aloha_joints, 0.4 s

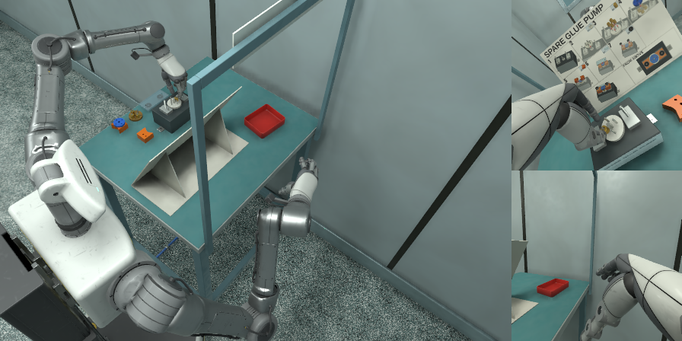R joints 27 24 -3 129 38 -74 41, 645 -168 164, 34 63 -70, 89 2 45, 104, tips 9 -10 133, 25 112 135, 7 113 135, -11 113 131. L joints 89 78 -90 80 142 -70 -74, 642 413 121, 1 0 -100, -12 99 0, 9, tips 16 -33 134, 17 -69 136, 7 -47 73, -11 -44 67. Torso joints 640. Base. Camera -19 -591 1220, 45 39 -80, 70 -71 5
[1.561, 1.369, -1.573, 1.389, 2.477, -1.229, -1.298, 0.09, 0.016, -0.033, 0.134, 0.017, -0.069, 0.136, 0.007, -0.047, 0.073, -0.011, -0.044, 0.067, 0.467, 0.411, -0.045, 2.257, 0.667, -1.286, 0.716, 1.00, 0.009, -0.010, 0.133, 0.025, 0.112, 0.135, 0.007, 0.113, 0.135, -0.011, 0.113, 0.131, 0.640, 0.000, 0.000, 0.000]

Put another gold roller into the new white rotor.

[1.607, 1.537, -1.593, 1.508, 2.494, -1.284, -1.307, 0.09, 0.016, -0.033, 0.134, 0.016, -0.069, 0.136, 0.006, -0.047, 0.078, -0.011, -0.044, 0.070, 0.470, 0.412, -0.045, 2.257, 0.668, -1.289, 0.718, 1.00, 0.009, -0.010, 0.133, 0.025, 0.112, 0.135, 0.007, 0.113, 0.135, -0.011, 0.113, 0.131, 0.639, 0.000, 0.000, 0.000]
